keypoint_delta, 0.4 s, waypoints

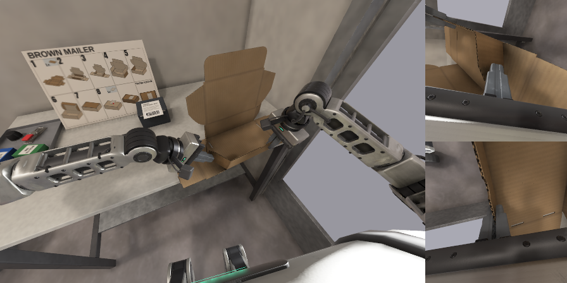R 206 379 328, -10 98 18, -47 -21 86, 3. L -11 371 264, 68 66 31, -60 75 -28, 0. Base. Head -12 48. Camera 1279, 0 74 67, 100 0 0

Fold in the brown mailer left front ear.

R500500500498499503502501495 L529493531497506491499507491 B500500500
